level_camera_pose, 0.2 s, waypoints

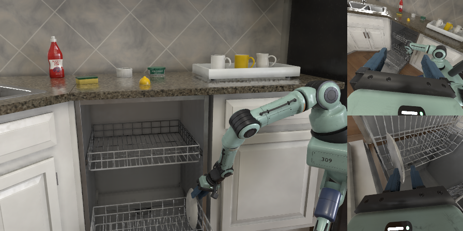R 107 741 1337, -51 79 35, -85 -38 -37, 30. L 533 16 709, -66 29 69, 72 1 69, 94. Camera 946, 0 25 97, 100 1 0
R527685584449579535415462463030 L633504427434529569572501569094

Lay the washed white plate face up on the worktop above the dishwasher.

R525690587448578534416461461030
